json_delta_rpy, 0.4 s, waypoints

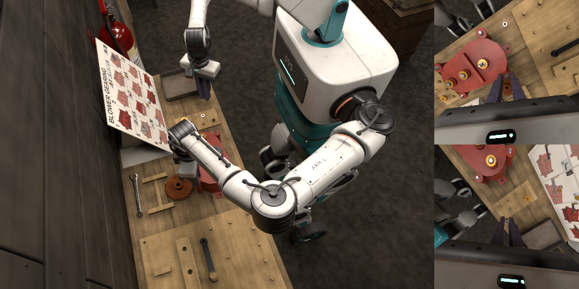R 357 -202 948, 0 0 -100, 75 -67 0, 12. L 469 102 918, 0 0 -100, 34 94 0, 21. Base. Camera 459 559 1824, -8 -52 -85, -96 27 -7

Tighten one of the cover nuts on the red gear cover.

{"right": {"position": {"x": 0.1, "y": -0.2, "z": 0.2}, "grip": 0.00}, "left": {"position": {"x": 0.0, "y": -0.3, "z": -0.4}, "rotation": {"roll": 0.0, "pitch": 0.0, "yaw": 54.5}}}
